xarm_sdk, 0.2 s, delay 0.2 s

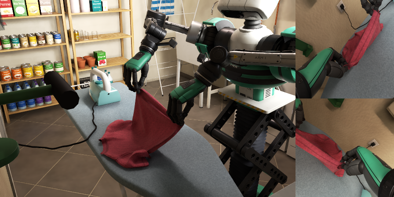R 537 -74 1043, 3 0 -100, 97 26 3, 0, tips 16 48 121, 25 57 125, 4 56 124, -12 51 122, -28 53 109. L 509 151 1008, 2 -1 -100, -93 36 -2, 0, tips 14 -45 121, 18 -58 125, 4 -56 124, -12 -52 122, -28 -53 110. Base. Camera 963 750 1388, -45 -80 -38, -87 50 -2
right.set_servo_cartesian([536.8, -74.3, 1042.7, 178.2, 0.4, 104.9])
right.set_gripper_position(0)
right.move_thumb(15.7, 47.7, 121.2)
right.move_index(24.9, 56.6, 125.4)
right.move_middle(3.7, 56.4, 124.3)
right.move_ring(-12.4, 51.3, 121.6)
right.move_little(-28.0, 53.3, 109.1)
left.set_servo_cartesian([509.2, 150.8, 1008.0, -179.0, 0.1, -111.0])
left.set_gripper_position(0)
left.move_thumb(13.7, -44.8, 121.4)
left.move_index(18.0, -58.0, 125.3)
left.move_middle(3.5, -56.1, 124.1)
left.move_ring(-12.3, -51.8, 121.6)
left.move_little(-27.9, -53.4, 109.6)
base.move(0.0, 0.0, 0.0)

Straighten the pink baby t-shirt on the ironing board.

right.set_servo_cartesian([503.9, -86.8, 1017.9, 179.4, -0.2, 106.7])
right.move_thumb(19.2, 73.0, 106.5)
right.move_index(19.8, 38.1, 117.1)
right.move_middle(4.8, 48.8, 120.7)
right.move_little(-27.9, 53.3, 109.2)
left.set_servo_cartesian([490.0, 140.8, 995.9, -180.3, -0.2, -112.9])
left.move_thumb(19.8, -70.5, 107.4)
left.move_index(19.6, -38.7, 116.9)
left.move_middle(4.5, -49.0, 120.6)
left.move_ring(-12.3, -52.4, 121.7)
left.move_little(-27.8, -53.4, 109.7)
base.move(-0.2, 0.0, 0.0)
